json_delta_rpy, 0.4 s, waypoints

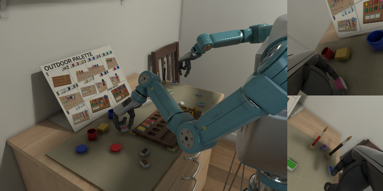R 524 -339 107, 0 0 -100, 95 -31 0, 9, tips 16 30 123, 16 64 124, 6 44 72. L 555 171 36, 0 0 -100, -60 -80 0, 14, tips 15 -26 124, 15 -65 125, 6 -44 72. Base. Camera 88 742 554, 49 -75 -45, -84 -55 0

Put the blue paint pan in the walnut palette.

{"right": {"position": {"x": 31.2, "y": -19.2, "z": -20.6}, "rotation": {"roll": -0.3, "pitch": -0.2, "yaw": -18.2}, "grip": 0.17, "thumb": {"thumb_x": -1.0, "thumb_y": -5.0, "thumb_z": 1.0}, "index": {"index_x": -0.7, "index_y": 4.3, "index_z": 1.1}, "middle": {"middle_x": 0.0, "middle_y": 0.6, "middle_z": 1.9}}, "left": {"position": {"x": -15.8, "y": -34.0, "z": 19.5}, "rotation": {"roll": -1.9, "pitch": -0.7, "yaw": -13.8}, "grip": 0.00, "thumb": {"thumb_x": 1.8, "thumb_y": -18.0, "thumb_z": -5.0}, "index": {"index_x": 2.8, "index_y": 17.2, "index_z": -5.1}, "middle": {"middle_x": 0.0, "middle_y": -0.1, "middle_z": -4.6}}}
